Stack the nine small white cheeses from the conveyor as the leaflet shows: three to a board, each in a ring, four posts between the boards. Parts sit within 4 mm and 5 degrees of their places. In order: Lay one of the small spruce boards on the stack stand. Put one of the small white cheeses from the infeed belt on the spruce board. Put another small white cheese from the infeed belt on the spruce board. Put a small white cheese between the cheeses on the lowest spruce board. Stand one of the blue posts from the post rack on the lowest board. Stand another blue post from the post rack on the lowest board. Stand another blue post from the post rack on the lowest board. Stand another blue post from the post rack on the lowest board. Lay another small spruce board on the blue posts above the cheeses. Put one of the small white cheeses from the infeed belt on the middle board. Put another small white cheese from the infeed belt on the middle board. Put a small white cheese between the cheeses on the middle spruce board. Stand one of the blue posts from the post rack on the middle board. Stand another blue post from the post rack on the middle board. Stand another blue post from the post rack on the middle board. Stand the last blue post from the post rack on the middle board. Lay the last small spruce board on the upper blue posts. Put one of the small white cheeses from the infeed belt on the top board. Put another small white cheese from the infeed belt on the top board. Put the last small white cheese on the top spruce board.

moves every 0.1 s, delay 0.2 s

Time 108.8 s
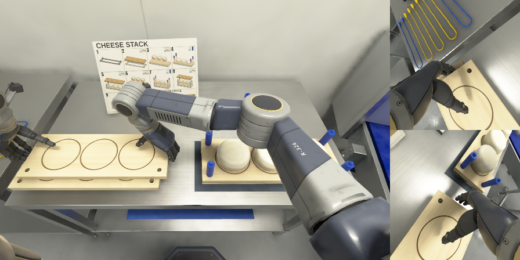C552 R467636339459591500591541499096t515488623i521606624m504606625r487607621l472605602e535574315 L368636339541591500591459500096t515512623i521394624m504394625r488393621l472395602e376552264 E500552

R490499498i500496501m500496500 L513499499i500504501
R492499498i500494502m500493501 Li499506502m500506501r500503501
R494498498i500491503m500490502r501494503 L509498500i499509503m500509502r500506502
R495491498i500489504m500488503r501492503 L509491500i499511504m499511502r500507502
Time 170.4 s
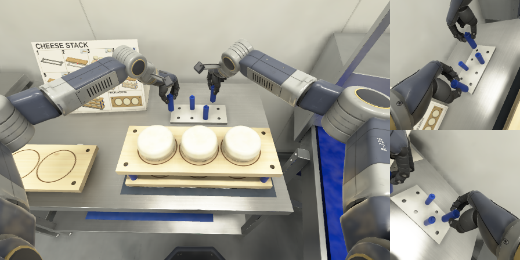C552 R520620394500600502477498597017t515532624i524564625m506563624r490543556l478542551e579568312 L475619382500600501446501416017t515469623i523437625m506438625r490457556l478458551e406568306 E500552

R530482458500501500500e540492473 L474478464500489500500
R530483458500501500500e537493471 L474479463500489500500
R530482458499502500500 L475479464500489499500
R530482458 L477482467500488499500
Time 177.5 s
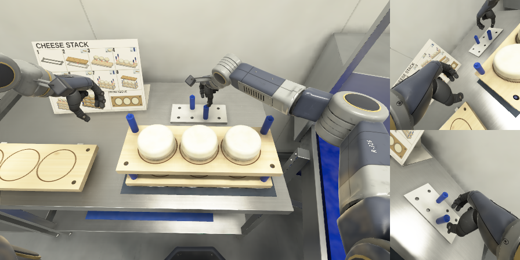C552 R512629392500600500475500597040t515519624i524575625m506575625r490540566l479539559e578572313 L428596344501600501468501405040t515481625i523425625m506426626r490460566l479461560e373556256 E500552

R501499499
hold
hold
R501507499
R501516498500499501500
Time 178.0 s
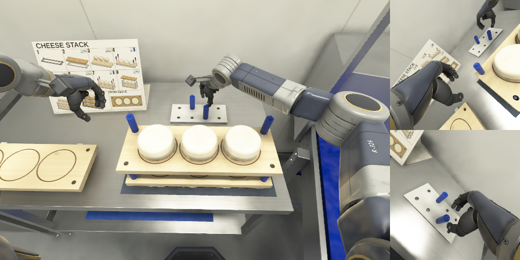C552 R512629392500600500475500597040t515519624i524575625m506575625r490540566l479539560e578572313 L428596344501600501468501405040t515481625i523425625m506426626r490460566l479461560e373556256 E500552

R500521498
R500522499
R500518498
R501512498
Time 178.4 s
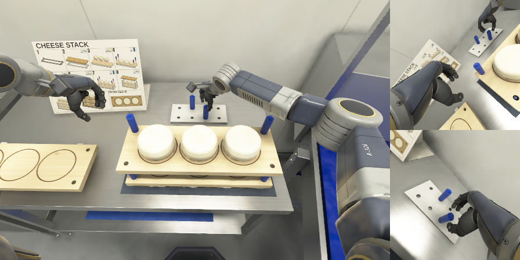C552 R512636391499600500474500596040t515519624i524575625m506575625r490540566l479539559e577575312 L428596344501600501468501405040t515481625i523425625m506426626r490460566l479461560e373556256 E500552

R501506498
R501502499
hold
Rt500504500i500497500m500496500
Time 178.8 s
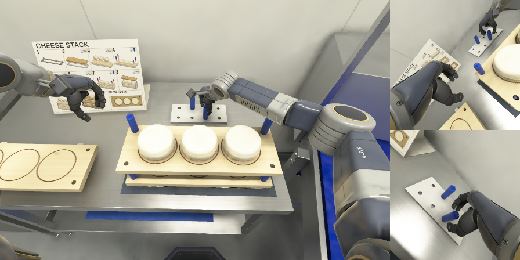C552 R512641391499600500474500596040t515519624i524575625m506575625r490540566l479539559e577579312 L428596344501600501468501405040t515481625i523425625m506426626r490460566l479461560e373556256 E500552

Rt500512500i500489500m500488500
Ri500489500m500488500
Rt500510500i500489500m500489500
Rt500502500i500495500
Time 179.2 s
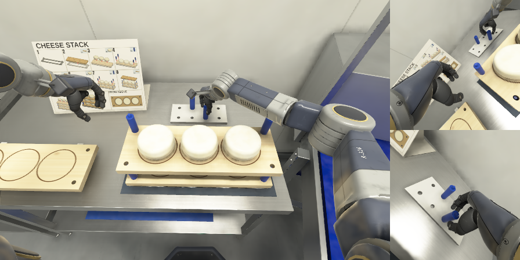C552 R512641391499600500474500596026t515526624i524568625m506567626r490540566l479539560e576579312 L428596344501600501468501405040t515481625i523425625m506426626r490460566l479461560e373556256 E500552

Ri499500500m500499499
Rt501507498i499499499m500498498r500500499l500500499
Rt502513496i499497498m500496497r500500497l500500497
Rt501514496i500494498m500494497l501500497
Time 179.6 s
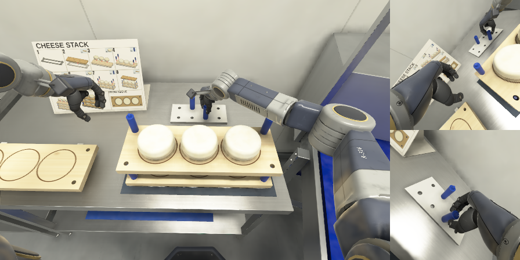C552 R512641391499600500474500596019t515528625i523563626m506562626r490540566l479539559e577579312 L428596344501600501468501405040t515481625i523425625m506426626r490460566l479461560e373556256 E500552

Ri499493498m500493497r500500497
R501498499r500500497l501501497
R501493499e499494502
R501487499r500500497l500500498
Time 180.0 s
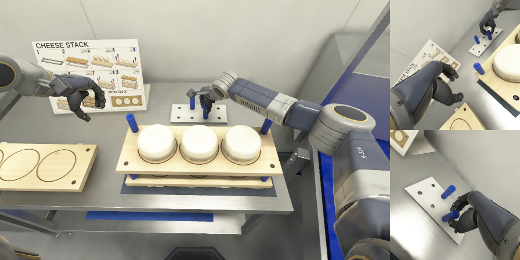C552 R512641391499600500474500596017t515531624i524563625m506562625r490540562l479539556e576579312 L428596344501600501468501405040t515481625i523425625m506426626r490460566l479461560e373556256 E500552

R501483498500499500500r500501497l500500498
R500480498
R501482499
R501488499r500501498l500501498
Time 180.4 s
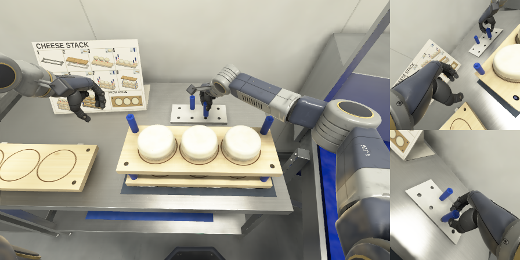C552 R512636391500600500473500596017t515531624i523563625m506562625r490540559l479540553e577576312 L428596344501600501468501405040t515481625i523425625m506426626r490460566l479461560e373556256 E500552

R501493499
hold
Rr499502499l500501499
hold
